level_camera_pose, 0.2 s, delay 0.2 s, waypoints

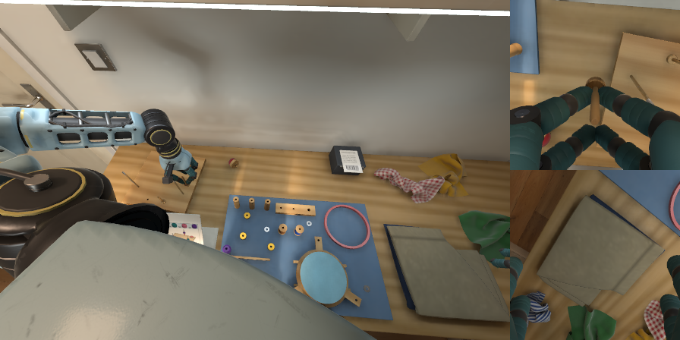R 542 427 6, 0 100 0, -52 -1 85, 112, tips 19 -66 131, 19 66 131, -19 66 131, -19 -66 131. L -227 549 327, 1 100 0, -100 1 0, 1, tips 19 9 131, 19 -8 131, -19 -5 130, -19 6 130. Base. Head 29 57. Camera 750, 0 84 54, 100 0 0
R635607251500600500448499585112t500500500i500500500m500500500r500500500 L443637332501600500400501500001t500500500i500500500m500500500r500500500 B500500500 E500500

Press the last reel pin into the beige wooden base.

R636607251500600501448499585112 L422637333500600500404500474000t500495498i500509496m500508497r500493497 E500499
